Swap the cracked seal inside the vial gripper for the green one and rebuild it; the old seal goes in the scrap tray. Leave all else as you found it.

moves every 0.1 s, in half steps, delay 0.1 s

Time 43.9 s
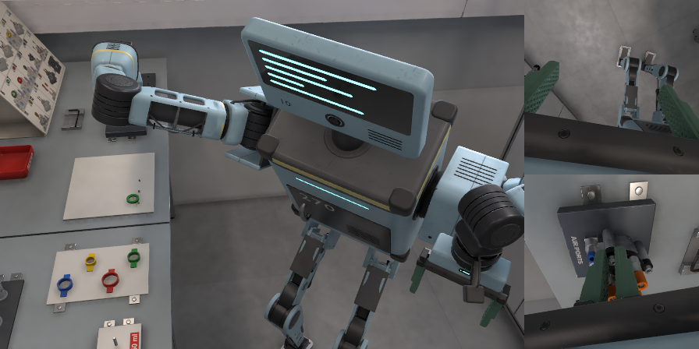C541 R403717571487598516408494461009e425651486 L586676372500600499416500554110e660622391

R503500503514404483500e506480505
R500498503513410485514
R500498503508442491505
R502500501503482497500
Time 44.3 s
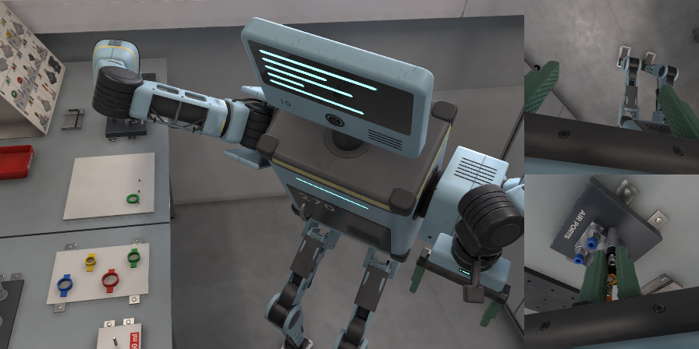C541 R404717571487598516456509411019e426647487 L586676372500600499416500554110e660622391

R498502499495538506500
R498502496489588514500
R497500497486610517500
R497500497485610519500
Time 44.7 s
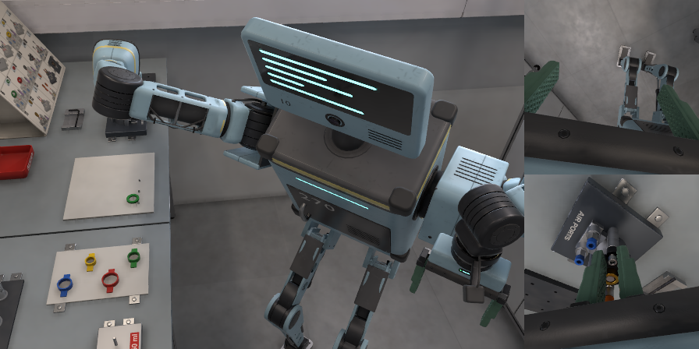C541 R404717571487598516436504423014e426648487 L586676372500600499416500554110e660622391

R497500497487592515500
R498500499491564511486
R500500500500504500500
R502500501509442489500
